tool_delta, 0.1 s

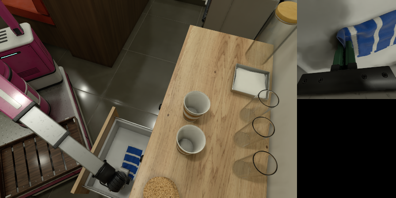R -130 1104 93, 8 97 23, 33 -24 91, 3. Camera 1467, 0 89 46, 100 0 0

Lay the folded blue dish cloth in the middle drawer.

R500500500500500500527
